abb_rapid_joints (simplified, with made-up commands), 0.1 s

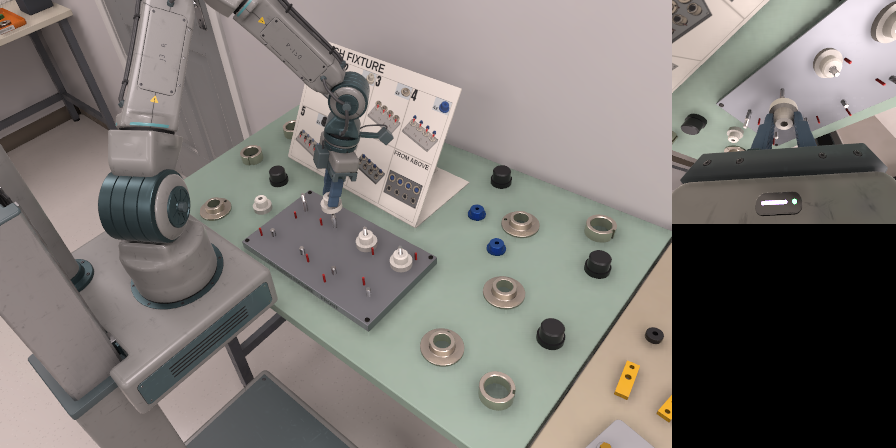R joints -31 41 -53 126 44 55 -23, 396 -51 108, -25 14 -96, -50 -87 0, 27. Torso joints 612. Base. Camera -169 -729 850, 47 56 -68, 68 -72 -12
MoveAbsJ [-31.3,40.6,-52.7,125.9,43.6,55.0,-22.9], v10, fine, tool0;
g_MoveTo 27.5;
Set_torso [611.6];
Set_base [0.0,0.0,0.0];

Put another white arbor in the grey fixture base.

MoveAbsJ [-31.2,40.8,-52.4,126.1,43.9,54.6,-23.1], v20, fine, tool0;
g_MoveTo 0.0;
